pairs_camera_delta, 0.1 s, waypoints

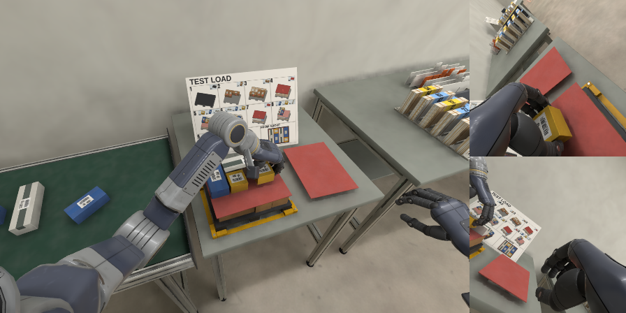R 407 127 528, -22 0 98, -22 -97 -5, 23, tips 15 28 125, 21 65 126, 4 65 125, -12 66 121, -28 67 110. L 91 50 666, -3 60 80, -96 21 -20, 49, tips 15 -13 124, 21 -77 125, 5 -77 125, -12 -77 122, -27 -73 109. Base. Camera 644, 0 -69 -73

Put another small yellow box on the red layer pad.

R: position x=+0 y=+0 z=+0 rotation rx=+0.0 ry=-0.1 rz=+0.1 grip=-1 thumb thumb_x=+0 thumb_y=-1 thumb_z=+0 index index_x=+0 index_y=+1 index_z=+0 middle middle_x=+0 middle_y=-1 middle_z=+0 ring ring_x=+0 ring_y=+0 ring_z=+0 little little_x=+0 little_y=-1 little_z=+0 | L: position x=-4 y=+11 z=+14 rotation rx=+0.1 ry=-0.5 rz=-0.1 grip=-14 thumb thumb_x=+0 thumb_y=-9 thumb_z=-1 index index_x=+0 index_y=+6 index_z=+0 middle middle_x=-1 middle_y=+3 middle_z=+0 ring ring_x=+0 ring_y=+1 ring_z=+0 little little_x=+0 little_y=+0 little_z=+0 | base forward=+0 left=+0 turn_left=+0.0
